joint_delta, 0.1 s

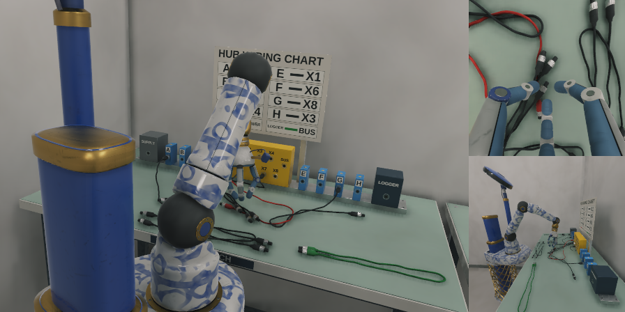R joints 7 31 38 98 -27 72 -107, 463 116 68, -14 -22 -97, -85 52 0, 28, tips 0 -22 147, 19 11 147, -19 11 147. Torso joints 472. Base. Camera -480 -447 545, 80 51 -31, 55 -83 6

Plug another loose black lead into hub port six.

R506498501502507501500501t500499500i502501500m500500500 B500500500
